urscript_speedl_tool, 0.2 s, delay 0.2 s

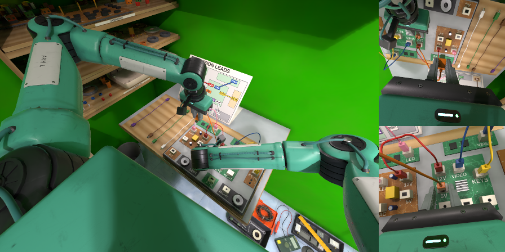R 128 637 364, 41 74 52, 78 0 -62, 30. L 34 441 421, 11 98 14, -78 0 62, 17. Base. Head 32 50. Camera 708, 0 77 64, 100 0 0

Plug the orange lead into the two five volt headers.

speedl(in_tool([0.112, 0.031, -0.135, 0.00, 0.00, 0.00]), a=5) # right
rq_move(174) # right
speedl(in_tool([0.002, -0.001, 0.026, 0.02, -0.12, 0.00]), a=5) # left
rq_move(254) # left
set_base([0.000, 0.000, 0.00])
set_head([0.00, 0.00])
